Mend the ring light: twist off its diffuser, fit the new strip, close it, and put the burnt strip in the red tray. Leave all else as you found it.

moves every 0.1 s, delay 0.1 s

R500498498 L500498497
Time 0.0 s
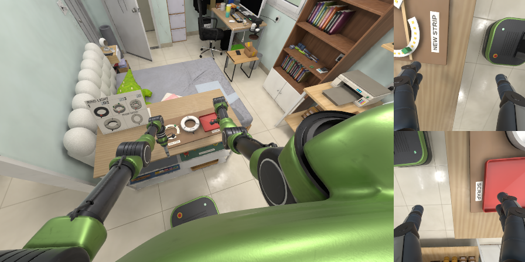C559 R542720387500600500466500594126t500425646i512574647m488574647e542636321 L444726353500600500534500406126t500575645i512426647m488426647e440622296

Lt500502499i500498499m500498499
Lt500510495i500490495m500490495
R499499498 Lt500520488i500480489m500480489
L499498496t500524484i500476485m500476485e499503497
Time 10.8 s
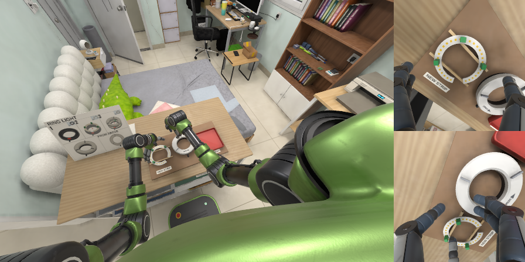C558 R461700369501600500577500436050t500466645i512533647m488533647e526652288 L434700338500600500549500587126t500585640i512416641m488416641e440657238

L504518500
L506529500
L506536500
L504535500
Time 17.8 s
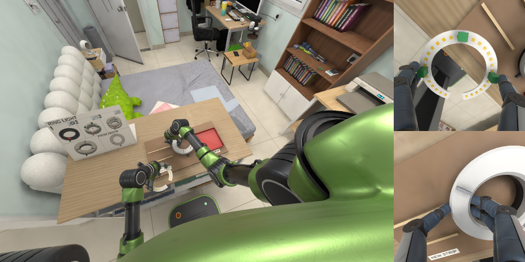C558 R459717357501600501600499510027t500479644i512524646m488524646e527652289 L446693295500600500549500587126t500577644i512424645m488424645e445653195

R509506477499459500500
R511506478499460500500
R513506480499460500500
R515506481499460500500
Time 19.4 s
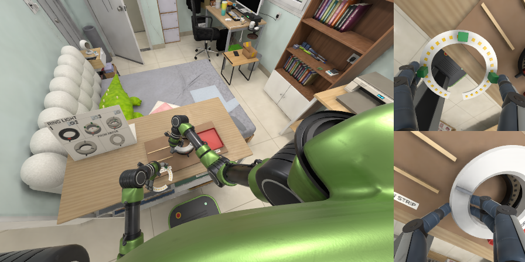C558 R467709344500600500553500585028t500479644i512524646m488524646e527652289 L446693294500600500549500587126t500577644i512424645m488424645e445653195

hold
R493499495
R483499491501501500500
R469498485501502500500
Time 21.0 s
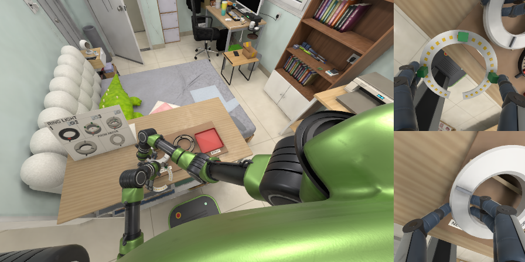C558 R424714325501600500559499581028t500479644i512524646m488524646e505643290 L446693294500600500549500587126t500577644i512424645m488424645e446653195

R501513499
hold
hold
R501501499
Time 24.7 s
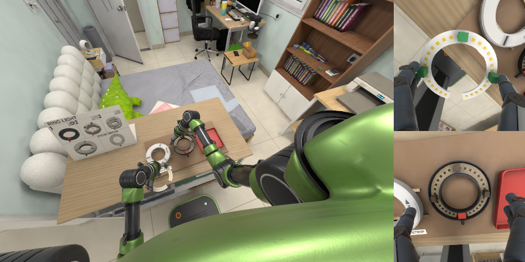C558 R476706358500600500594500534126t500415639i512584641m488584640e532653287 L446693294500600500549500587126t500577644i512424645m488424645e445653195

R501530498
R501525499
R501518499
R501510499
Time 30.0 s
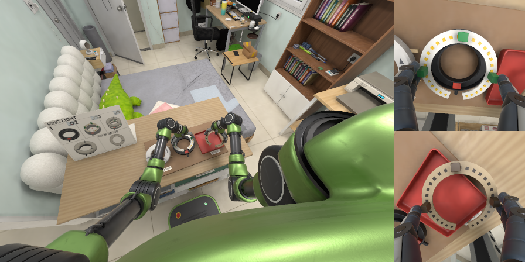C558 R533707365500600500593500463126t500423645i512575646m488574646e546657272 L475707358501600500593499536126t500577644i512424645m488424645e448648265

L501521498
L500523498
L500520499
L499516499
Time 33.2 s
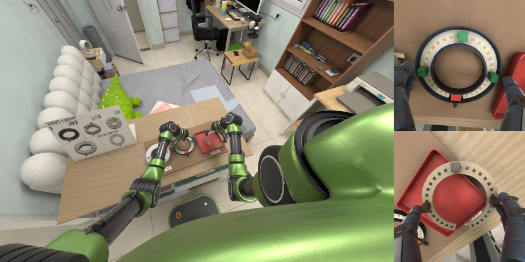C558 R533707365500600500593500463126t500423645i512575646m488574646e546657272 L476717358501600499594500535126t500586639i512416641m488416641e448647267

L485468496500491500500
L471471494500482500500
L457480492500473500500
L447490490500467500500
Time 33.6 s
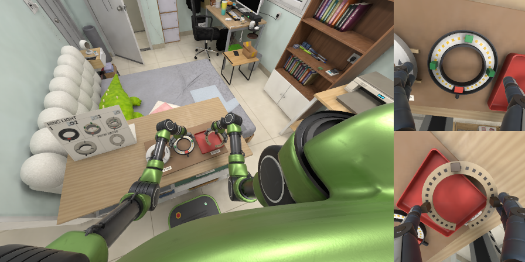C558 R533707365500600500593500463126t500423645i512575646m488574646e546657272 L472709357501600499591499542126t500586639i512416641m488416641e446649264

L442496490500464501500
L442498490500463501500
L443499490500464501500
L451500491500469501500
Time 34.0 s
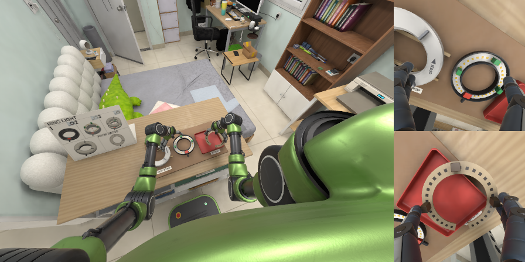C558 R533707365500600500593500463126t500423645i512575646m488574646e546657272 L455707355501600500569499572126t500586639i512416641m488416641e442652256

L462500493500476501500
L476500495500484501500
L487499497
hold
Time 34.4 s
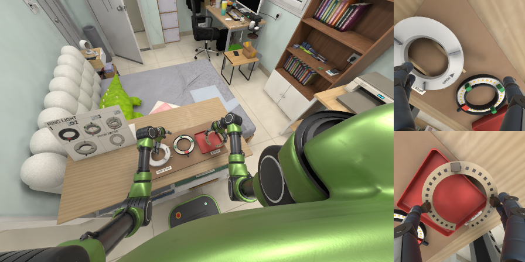C558 R533707365500600500593500463126t500423645i512575646m488574646e546657272 L442707353501600500545500589126t500586639i512416641m488416641e440654251

hold
hold
hold
L497509498500499500500t500496503i500504503m500505503
L495518498500498501500t500489507i500511506m500512506
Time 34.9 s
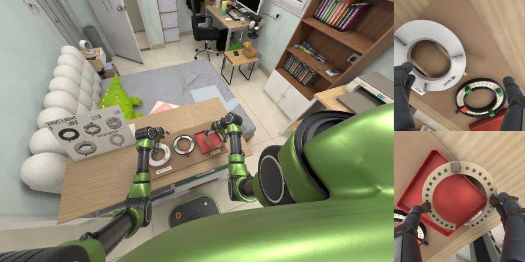C558 R533707365500600500593500463126t500423645i512575646m488574646e546657272 L441707352500600500542500591126t500586639i512416641m488416641e440654250

L495526498t500489506i500511505
L496527499t500488504i500512504m500511504
L498523499t500488501i500509501m500510501
L499517499t500487500i500514500m500513500
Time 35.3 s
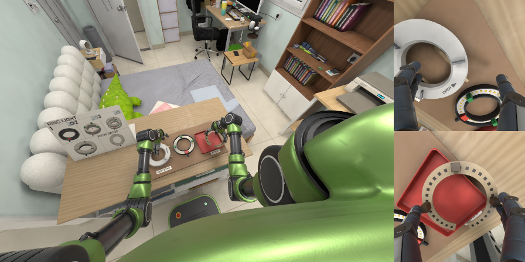C558 R533707365500600500593500463126t500423645i512575646m488574646e546657272 L440713352500600499541501591126t500574645i512427646m488427646e440654250

Lt500488500i500512500m500511500
L500504499t500488500i500512500m500512500
Lt500488500i500513500m500512500
Lt500488500i500513500m500512500
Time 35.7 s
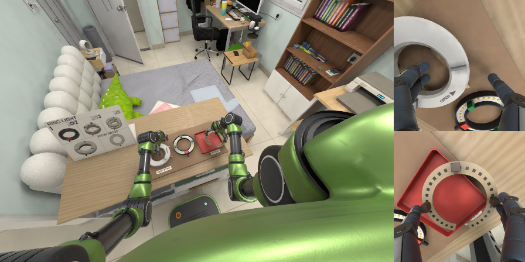C558 R533707365500600500593500463126t500423645i512575646m488574646e546657272 L439718352500600500541501591100t500559646i512442646m488442647e440654250

Lt500488500i500512500m500512500
Lt500488500i500512500m500512500
Lt500488500i500512500m500512500
Lt500499500i500501500m500501500
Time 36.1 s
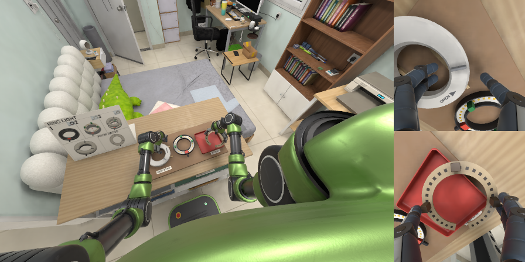C558 R533707365500600500593500463126t500423645i512575646m488574646e546657272 L439718352500600500541501591071t500544646i512457646m488456647e440654250

Lt500495500i500504500m500504500
Lt500496500i500504500m500504500
hold
Lt500499500i500501500m500501500
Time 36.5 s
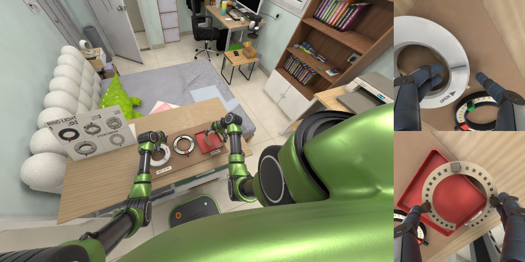C558 R533707365500600500593500463126t500423645i512575646m488574646e546657272 L439718352500600500541501591056t500537646i512464646m488463647e440654250

Lt500496500i500503500m500503500
Lt500495500i500505500m500505500
Lt500495500
Lt500495500i500505500m500505500
Lt500495500i500505500m500505500
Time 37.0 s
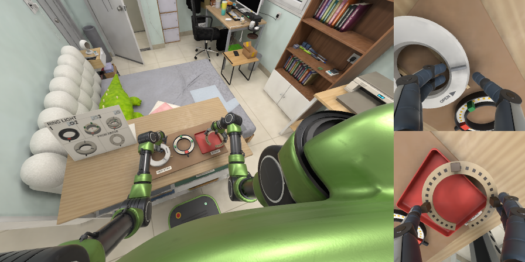C558 R533707365500600500593500463126t500423645i512575646m488574646e546657272 L439718352500600500541501591046t500531646i512469647m488468647e440654250

Lt500494500i500505500m500505500
Lt500494500i500505500m500505500
Lt500494500i500505500m500505500
Lt500494500i500505500m500505500
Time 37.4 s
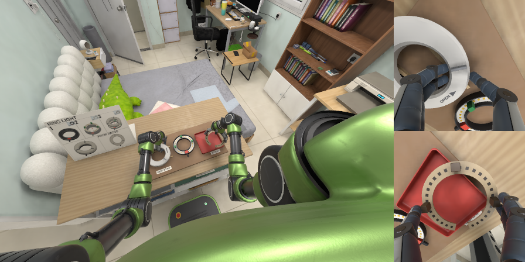C558 R533707365500600500593500463126t500423645i512575646m488574646e546657272 L439718352500600500541501591033t500524646i512475647m488475647e440654250

Lt500500499i500500499m500505500
Lt500493498i500505499m500505499
Lt500480492i500515495m500514495
Lt500468485i500524492m500523491
Lt500467483i500526490m500526490
Li500527490m500526490
L500495499m500526489
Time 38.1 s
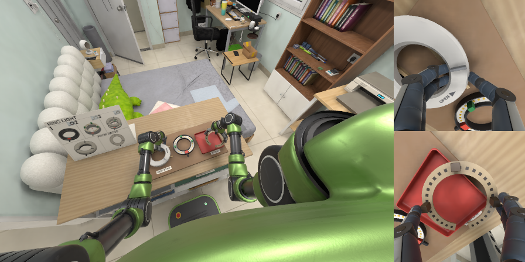C558 R533707365500600500593500463126t500423645i512575646m488574646e546657272 L439718352500600499541501591028t500521645i512476646m488477647e440654250

L500487499
L503477500
L509468503
L521468508500501500500
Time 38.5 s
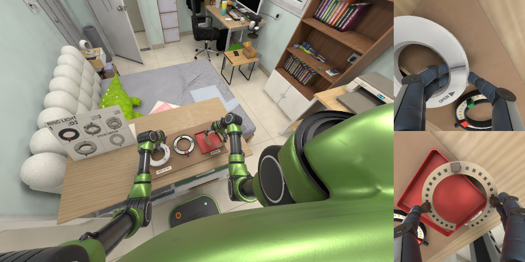C558 R533707365500600500593500463126t500423645i512575646m488574646e546657272 L439715352500600500541500591028t500521644i512476646m488476647e440654250

L536477516500502500500
L550487522500503500500
R500499499 L558495526500503500500
L562497527500503499500
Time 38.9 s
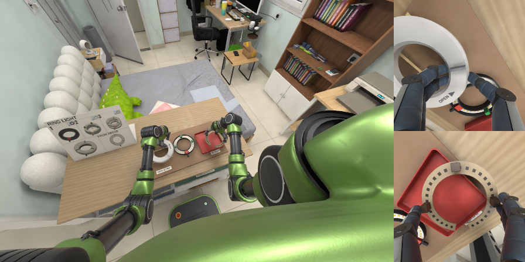C558 R533707365500600500593500463126t500423645i512575646m488574646e546657272 L448707357499600500542500591028t500521644i512476646m488476647e442653254

L562498527500503499500t500470485i500527489m500527489
L561498526500503499500
L558498525501503500500
L551498522
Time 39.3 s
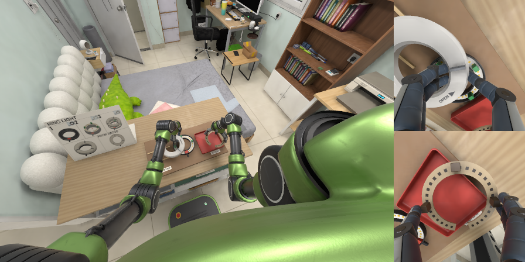C558 R533707365500600500593500463126t500423645i512575646m488574646e546657272 L468707365500600499545501589028t500521644i512476646m488476647e448649264

L540499516501502500500
L527499511
hold
hold
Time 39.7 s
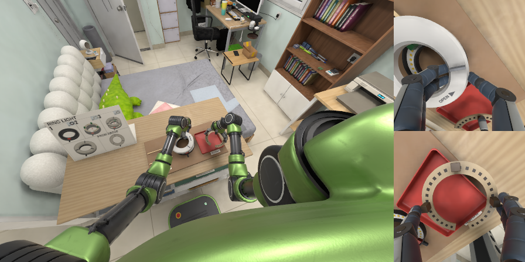C558 R533707364500600500593500463126t500423645i512575646m488574646e546657271 L482707371499600500547500588028t500521644i512476646m488476647e453644271

L502498500
hold
hold
hold
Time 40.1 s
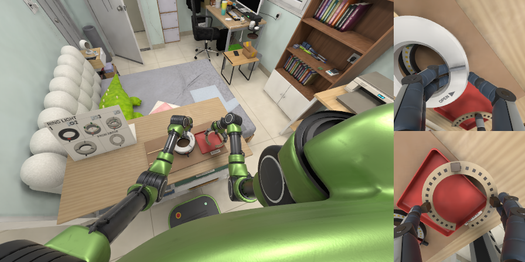C558 R533707365500600500593500463126t500423645i512575646m488574646e546657272 L483707372500600500547500588028t500521644i512476646m488476647e454643272

L499507498
L499514498
L498521498
L499522499500500499500
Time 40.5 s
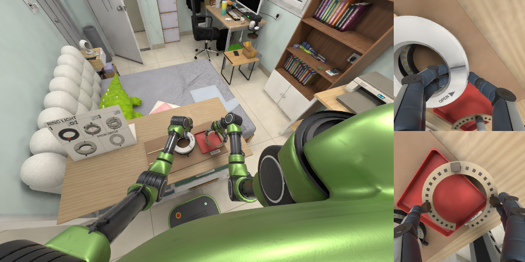C558 R533707365500600500593500463126t500423645i512575646m488574646e546657272 L483709372500600500547500588028t500521644i512476646m488476647e454643273

L499521499
L499518499
L500514498500500500500t500471486m500528488
L500511498500501500500
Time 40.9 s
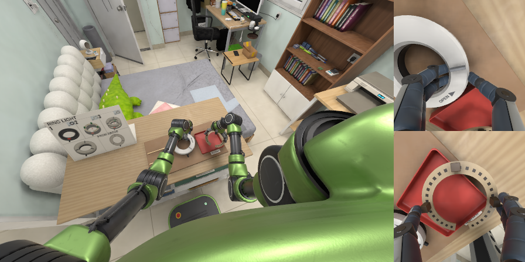C558 R533707365500600500593500463126t500423645i512575646m488574646e546657272 L483716372501600500547500588028t500521644i512476646m488476646e454642274

L503508497500506500500
L506508495500513500500
L510507491500522500500
L513507487500530500500
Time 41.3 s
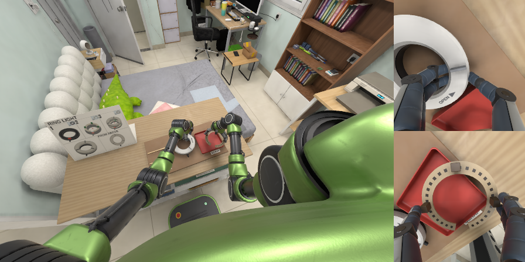C558 R533707365500600500593500463126t500423645i512575646m488574646e546657273 L484717372500600500554500584028t500521644i512476646m488477646e455641276

L514507484500536499500
L514507481500539499500
L513507479500540499500t500469484i500526491m500525491
L511507478500540499500
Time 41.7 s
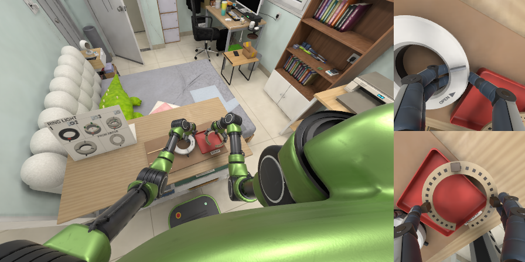C558 R533707365500600500593500463126t500423645i512575646m488574646e546657272 L489717368500600500580501560028t500521644i512476646m488477646e455641276

L509507477500541499500
L506507476500541499500
L504507475500541499500
L502507475499541499500
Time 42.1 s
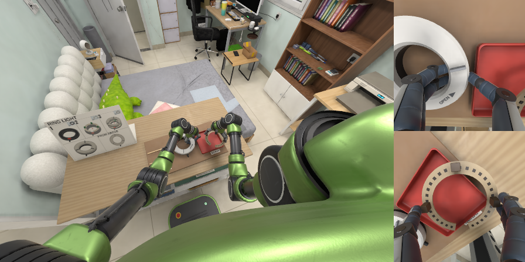C558 R533707365500600500593500463126t500423645i512575646m488574646e546657272 L491717362499600500598501521028t500521644i512476646m488477646e455641276

L499507475499541499500
L497507475499541499500
L494507475499541499500
L492507476499540499500
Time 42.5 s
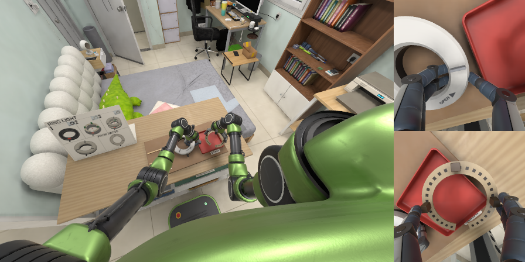C558 R532707365500600500593500463126t500423645i512575646m488574646e546657273 L492717355500600501598501479028t500521644i512476646m488477646e455641277

L491506479499536499500
L491506482499530499500
L492506487499521500500
hold
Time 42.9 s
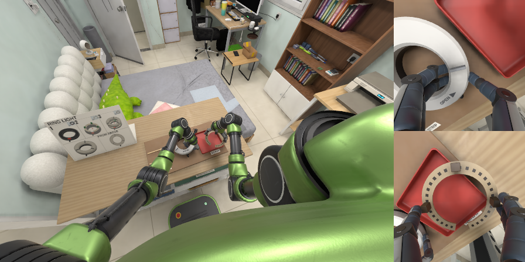C558 R532707365500600500593500463126t500423645i512575646m488574646e546657272 L490717350501600501584500446028t500521644i512475646m488477646e455640277

L496506493498507500500
hold
hold
hold
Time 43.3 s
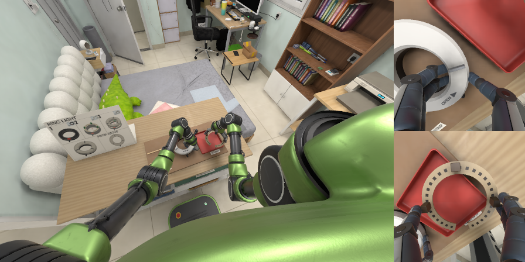C558 R532707365500600500593500463126t500423645i512575646m488574646e546657272 L489717349501600501581500441028t500521644i512475646m488478646e455640277

Lt500476490i500521494m500519494
L496505494t500491497i500507498m500507498
L496504494t500501500i500499500m500499500
L496503494t500502500i500498500m500498500
L497502495t500503500i500497500m500497500
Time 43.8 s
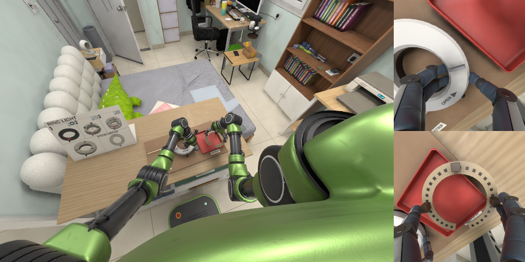C558 R532707365500600500593500463126t500423645i512575646m488574646e546657272 L489717349501600501581500441030t500523644i512474646m488477646e455640277

R498499498 L498497497t500503500i500496500m500497500
R489499498501500499500 L499487498t500514500i500488500m500487500
R479500498 L499477497t500524501i500481501m500480501
R469506499502500499500 L496466495500498500500t500528501i500475501m500474501
